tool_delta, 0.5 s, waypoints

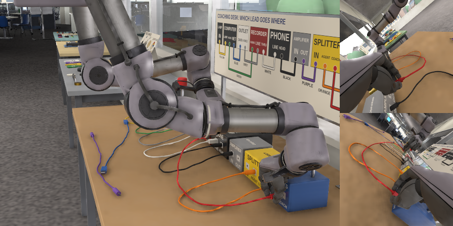R 247 450 927, 12 96 27, -30 -22 93, 14, tips 15 33 124, 22 62 125, 5 61 125, -11 40 65, -27 38 59. L 113 381 1188, 6 97 -21, -24 22 95, 7, tips 15 -36 124, 21 -58 125, 5 -58 125, -12 -43 56, -28 -40 51. Base. Camera 1291, 0 26 97, 100 0 0

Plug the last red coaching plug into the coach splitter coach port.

R500500500500500500486t503527490i499487495m500487495r500500497l500500498 L500500500500500500493t503478492i499512496m500509495r500501501l500500500
